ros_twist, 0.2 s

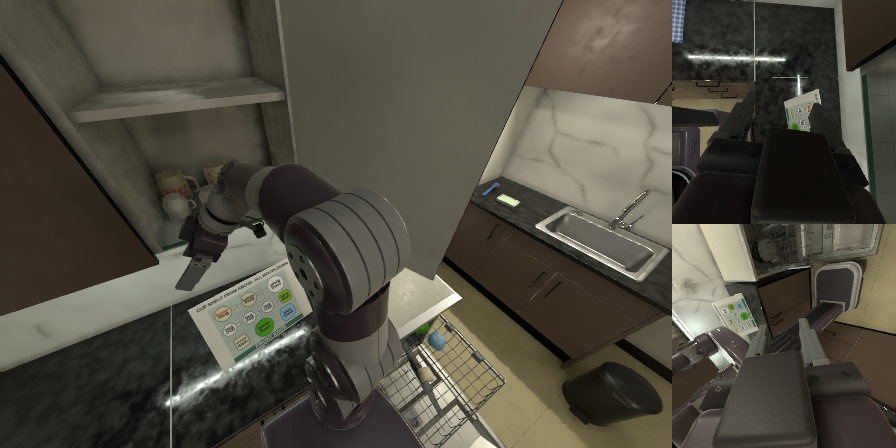R 289 -400 1266, 1 70 -71, -1 -71 -70, 42. L -131 484 1511, -65 11 -75, 18 98 -1, 78. Base. Head 60 40. Camera -18 79 1877, 38 66 -65, 87 -50 0

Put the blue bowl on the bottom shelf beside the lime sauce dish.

right_twist: {linear: {x: 0.001, y: -0.022, z: -0.007}, angular: {x: 0.00, y: 0.00, z: 0.00}}
right_gripper: {position: 0.042}
left_twist: {linear: {x: 0.000, y: -0.025, z: 0.008}, angular: {x: 0.00, y: 0.00, z: 0.00}}
left_gripper: {position: 0.078}
cmd_vel: {linear: {x: 0.000, y: -0.002}, angular: {z: 0.00}}
head: {pan: 0.00, tilt: 0.00}
